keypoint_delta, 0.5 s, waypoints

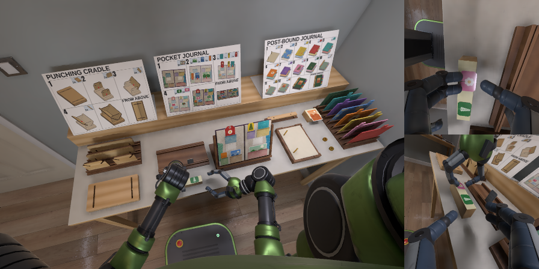R 37 819 259, -89 29 35, 18 -48 86, 50, tips 0 -34 145, 12 33 147, -12 33 146. L -106 844 265, 1 100 -6, -24 6 97, 28, tips 0 23 129, 12 -22 131, -12 -22 130. Base. Camera 1704, 0 85 53, 100 0 0

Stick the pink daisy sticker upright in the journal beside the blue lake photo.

R500500500499502496501498504t500500500i500500500m500500500 L502502497501499495499500504t500500500i500500500m500500500 B500500500
